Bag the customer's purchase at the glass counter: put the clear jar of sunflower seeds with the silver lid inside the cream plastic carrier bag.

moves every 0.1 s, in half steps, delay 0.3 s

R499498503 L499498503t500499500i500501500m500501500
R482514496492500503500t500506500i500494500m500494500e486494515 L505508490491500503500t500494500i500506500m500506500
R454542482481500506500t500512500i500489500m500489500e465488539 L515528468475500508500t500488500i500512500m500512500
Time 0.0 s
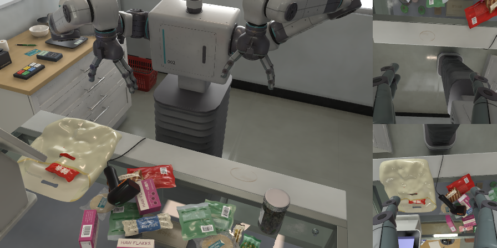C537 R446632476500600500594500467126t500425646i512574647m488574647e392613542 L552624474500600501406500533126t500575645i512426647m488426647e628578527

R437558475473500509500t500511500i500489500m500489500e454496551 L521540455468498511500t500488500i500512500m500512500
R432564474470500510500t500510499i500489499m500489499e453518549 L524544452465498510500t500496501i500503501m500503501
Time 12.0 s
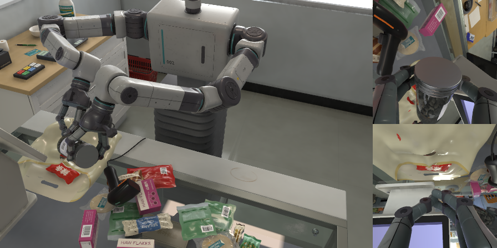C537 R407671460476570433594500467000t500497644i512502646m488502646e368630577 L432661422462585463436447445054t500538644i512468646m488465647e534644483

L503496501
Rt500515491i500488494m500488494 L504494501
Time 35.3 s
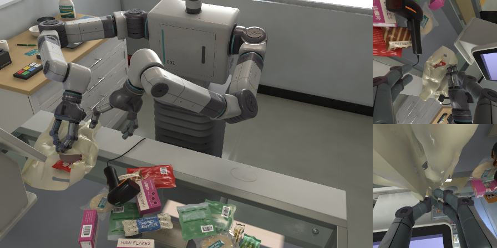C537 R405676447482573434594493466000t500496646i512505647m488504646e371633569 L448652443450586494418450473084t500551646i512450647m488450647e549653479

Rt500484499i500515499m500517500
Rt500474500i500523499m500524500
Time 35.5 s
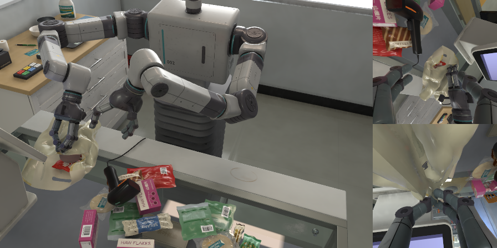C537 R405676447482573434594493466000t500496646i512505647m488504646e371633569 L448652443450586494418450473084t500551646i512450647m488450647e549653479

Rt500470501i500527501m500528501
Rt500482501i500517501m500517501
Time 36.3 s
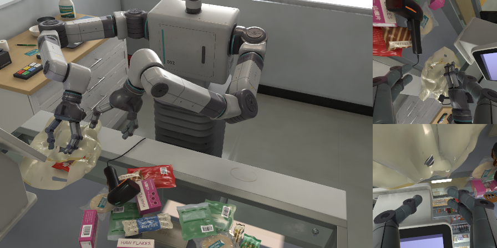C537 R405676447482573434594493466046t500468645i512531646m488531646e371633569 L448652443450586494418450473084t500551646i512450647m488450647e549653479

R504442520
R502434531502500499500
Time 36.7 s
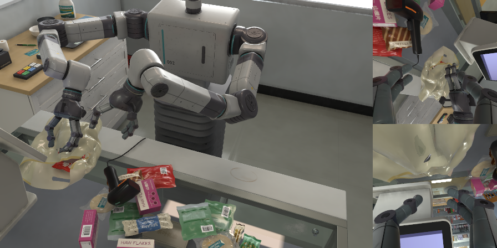C537 R405673448482573434594493467045t500468645i512531646m488530646e370632570 L448652443450586494418450473084t500551646i512450647m488450647e549653479

R502430544
R501428552
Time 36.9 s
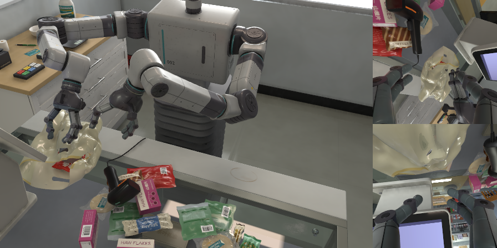C537 R405666451482573434594493466045t500468645i512531646m488530646e370630572 L448652443450586494418450473084t500551646i512450647m488450647e549653479

R501444548
R500470525
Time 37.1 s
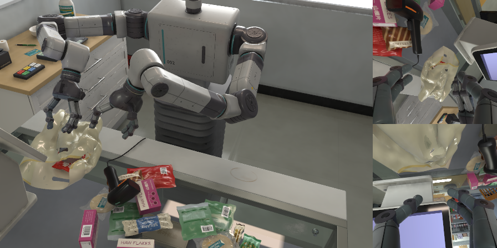C537 R405659455482573434594493467045t500468645i512531646m488530646e369627575 L448652443450586494418450473084t500551646i512450647m488450647e549653480

hold
hold
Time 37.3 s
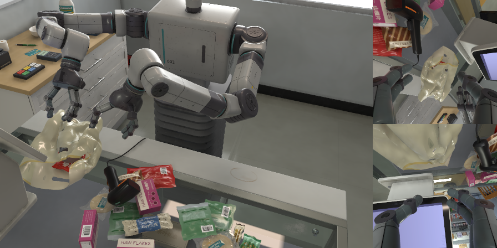C537 R405652461482573434594493467045t500469645i512531646m488530646e368625579 L448652443450586494418450473084t500551646i512450647m488450647e550653480

hold
hold
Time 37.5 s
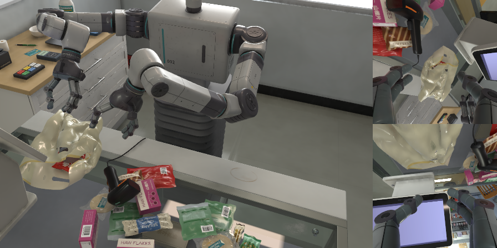C537 R404648464482573434594493467045t500469645i512531646m488530646e367624581 L448652443450586494418450473084t500551646i512450647m488450647e550653480

hold
R503494503
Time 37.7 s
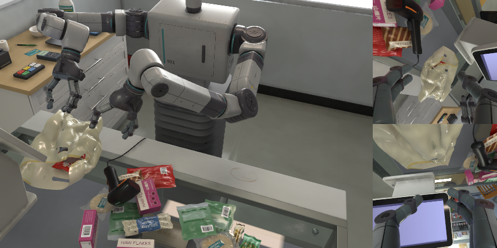C537 R404648464482573435594493466045t500469645i512531646m488530646e367624581 L448653443450586494418450473084t500551646i512450647m488450647e550653480

R503496503
hold
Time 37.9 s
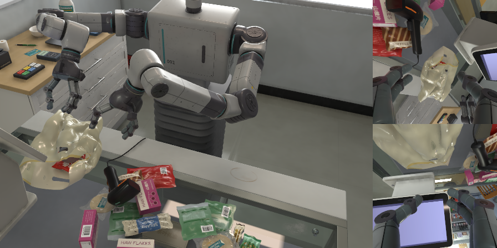C537 R404648464482573435594493466045t500469645i512531646m488530646e367624581 L448652443450586494418450473084t500551646i512450647m488450647e550653480

hold
hold
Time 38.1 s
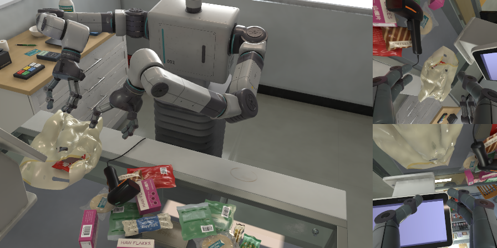C537 R404648464482573435594493466045t500469645i512531646m488530646e367624581 L448652443450586494418450473084t500551646i512450647m488450647e550653480

hold
hold
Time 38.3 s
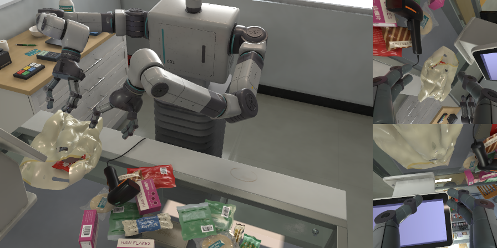C537 R404648464482573435594493466045t500469645i512531646m488530646e367624581 L448652443450586494418450473084t500551646i512450647m488450647e550653480

hold
hold
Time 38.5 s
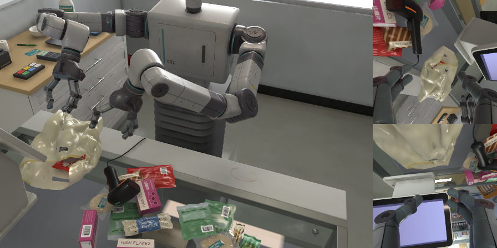C537 R404648464482573435594493466045t500469645i512531646m488530646e367624581 L448652443450586494418450473084t500551646i512450647m488450647e550653480

hold
hold
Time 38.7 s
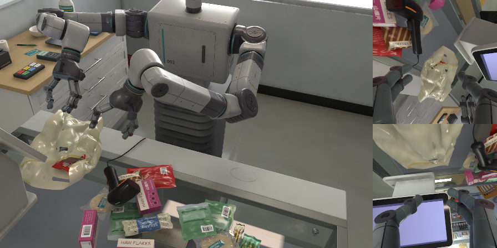C537 R404648464482573435594493466045t500469645i512531646m488530646e367624581 L448652443450586494418450473084t500551646i512450647m488450647e550653480

hold
hold
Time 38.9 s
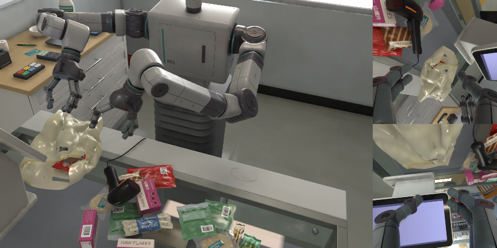C537 R404648464482573435594493466045t500469645i512531646m488530646e367624581 L448652443450586494418450473084t500551646i512450647m488450647e550653480

hold
hold
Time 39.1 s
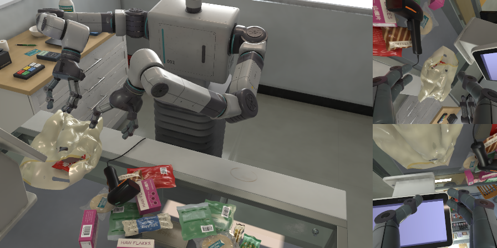C537 R404648464482573435594493466045t500469645i512531646m488530646e367624581 L448652443450586494418450473084t500551646i512450647m488450647e550653480

hold
hold
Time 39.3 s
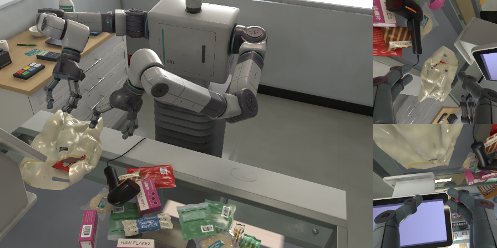C537 R404648464482573435594493466045t500469645i512531646m488530646e367624581 L448652443450586494418450473084t500551646i512450647m488450647e550653480

hold
hold
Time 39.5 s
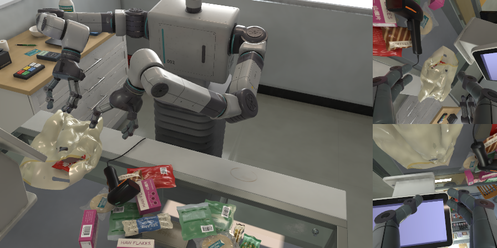C537 R404648464482573435594493466045t500469645i512531646m488530646e367624581 L448652443450586494418450473084t500551646i512450647m488450647e550653480

hold
hold
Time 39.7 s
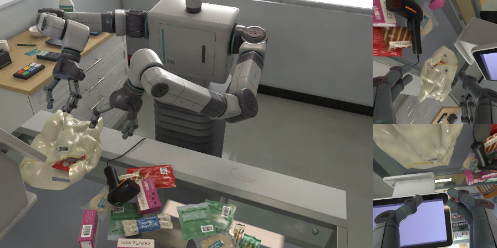C537 R404648464482573435594493466045t500469645i512531646m488530646e367624581 L448652443450586494418450473084t500551646i512450647m488450647e550653480

hold
hold
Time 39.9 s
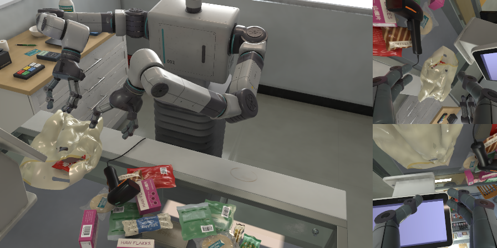C537 R404648464482573435594493466045t500469645i512531646m488530646e367624581 L448652443450586494418450473084t500551646i512450647m488450647e550653480

hold
hold
